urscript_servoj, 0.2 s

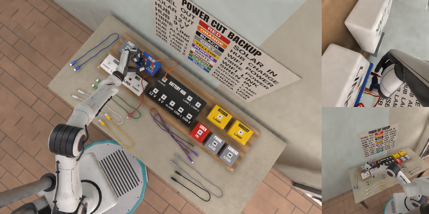R joints -47 47 98 43 -48 -81, 686 486 71, 91 -20 -37, 21 98 0, 6, tips 23 48 155, 25 86 157, 9 63 95, -14 58 83, -31 57 75. Torso joints 487. Base. Camera 529 49 1277, 7 13 -99, 86 -51 0
servoj([-0.8263, 0.8285, 1.7187, 0.7496, -0.8463, -1.4091])
rq_move(245)
set_thumb([0.023, 0.048, 0.155])
set_index([0.025, 0.086, 0.157])
set_middle([0.009, 0.063, 0.095])
set_ring([-0.014, 0.058, 0.083])
set_little([-0.031, 0.057, 0.075])
set_torso([0.487])
set_base([0.000, 0.000, 0.0000])

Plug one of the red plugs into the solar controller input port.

servoj([-0.8238, 0.8310, 1.7108, 0.7476, -0.8403, -1.4136])
rq_move(244)
set_thumb([0.025, 0.048, 0.154])
set_middle([0.008, 0.063, 0.103])
set_ring([-0.014, 0.057, 0.089])
set_little([-0.030, 0.056, 0.081])
set_base([0.000, 0.000, 0.0001])
